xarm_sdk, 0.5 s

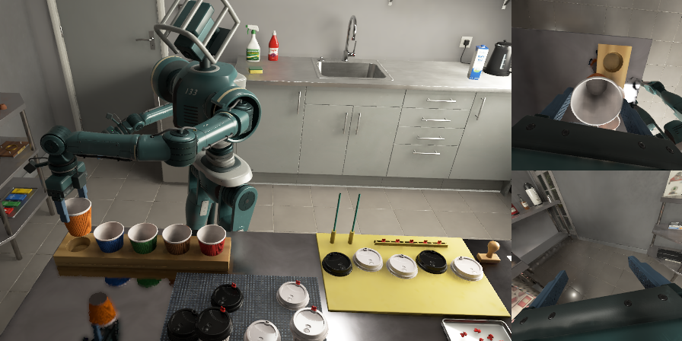R 363 -370 85, 93 -1 -38, 0 -100 0, 110. L 582 198 223, 0 0 -100, -74 -67 0, 82. Base. Camera 741 1199 898, -53 -67 -52, -79 61 3
right.set_servo_cartesian([362.7, -370.1, 84.5, 179.5, -67.8, 0.3])
right.set_gripper_position(850)
left.set_servo_cartesian([581.8, 198.1, 223.2, -179.8, 0.0, -47.7])
left.set_gripper_position(636)
base.move(0.0, 0.0, 0.0)

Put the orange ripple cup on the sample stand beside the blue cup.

right.set_servo_cartesian([362.6, -370.1, 84.6, 179.5, -67.8, 0.3])
left.set_servo_cartesian([586.3, 127.8, 202.3, -180.1, -0.2, -38.5])
left.set_gripper_position(622)
